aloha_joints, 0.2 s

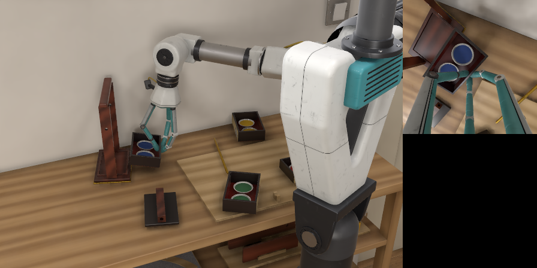R joints 54 28 -50 64 -123 86 -34, 652 -150 53, 8 12 -99, -53 -84 -14, 0, tips 0 -9 197, 1 3 199, -5 2 199. Torso joints 500. Base. Camera -393 725 878, 61 -61 -50, -71 -70 -1
[0.942, 0.486, -0.867, 1.117, -2.152, 1.505, -0.597, 0.00, 0.000, -0.009, 0.197, 0.001, 0.003, 0.199, -0.005, 0.002, 0.199, 0.500, 0.000, 0.000, 0.000]

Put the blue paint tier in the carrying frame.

[0.928, 0.482, -0.853, 1.114, -2.145, 1.464, -0.606, 0.44, 0.000, 0.029, 0.177, -0.047, -0.027, 0.161, 0.045, -0.025, 0.162, 0.501, 0.000, 0.000, 0.000]
